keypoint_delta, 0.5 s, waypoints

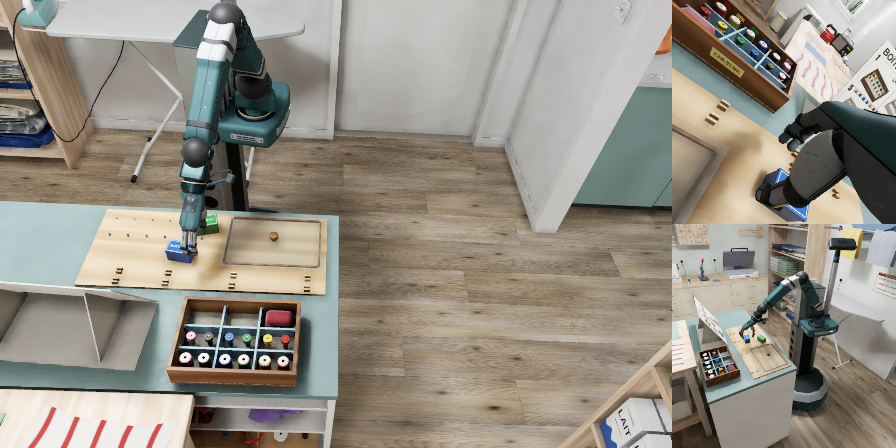R -309 1043 888, 0 100 -2, -18 -2 -98, 59, tips 15 10 124, 21 84 125, 4 84 125. Base. Camera 1133, 4 73 68, 100 -6 0

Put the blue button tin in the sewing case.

R500500500501500504499500495t500500500i500500500m500500500 B447500499
